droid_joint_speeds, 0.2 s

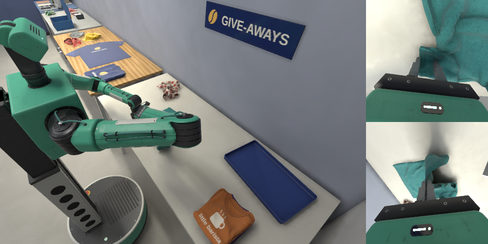R joints 99 42 -124 134 -133 62 17, 464 -143 159, 40 13 -91, -91 5 -40, 2. L joints 45 35 -75 111 51 -91 64, 453 118 15, 1 1 -100, -12 -99 -1, 34. Torso joints 707. Base. Camera 112 -840 950, 44 58 -69, 79 -61 0

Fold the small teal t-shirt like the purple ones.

[0.00, 0.00, 0.00, -0.01, 0.01, -0.01, -0.01, 0.96, -0.02, 0.00, -0.01, -0.04, -0.02, 0.04, -0.02, 0.69, 0.000, 0.000, 0.000, 0.00]
